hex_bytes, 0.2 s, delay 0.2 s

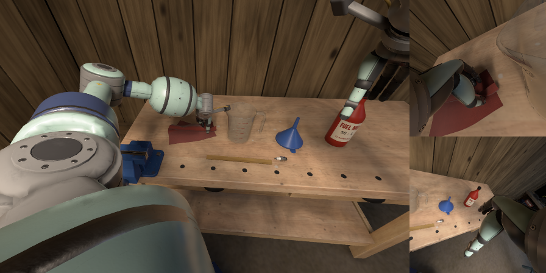R 296 187 300, 0 100 0, 76 0 65, 96, tips 15 -12 123, 21 106 124, 4 106 125, -13 107 122. L 1 534 645, 6 100 2, 25 0 -97, 38, tips 15 -20 124, 24 -74 126, 6 -73 125, -10 -40 65. Camera 554, -1 68 74, 100 1 0

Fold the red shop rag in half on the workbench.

8008008008008008000008008008008008008008008008008008008007FF8407FD80080080096A800800800800800800800800800800800800
